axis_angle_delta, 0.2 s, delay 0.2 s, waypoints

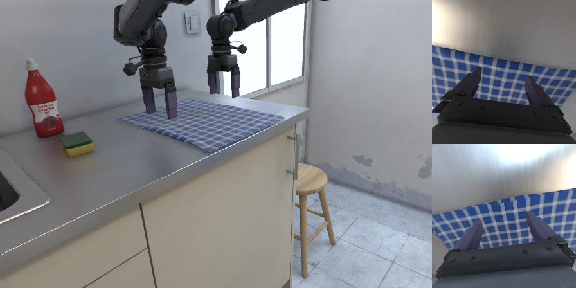R 443 -134 972, 0 0 -100, -100 3 0, 94. L 447 133 970, -1 1 -100, 100 -2 -1, 93. Base. Camera -249 630 1203, 65 -66 -38, -73 -68 -7

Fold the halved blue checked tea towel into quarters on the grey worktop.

right position: -0.2 0.1 -0.2; rotation: 0.08 -0.10 -0.99 0.2
left position: 0.3 0.0 0.0; rotation: -0.25 -0.90 -0.36 0.3
base: 0.0 0.0 0.0
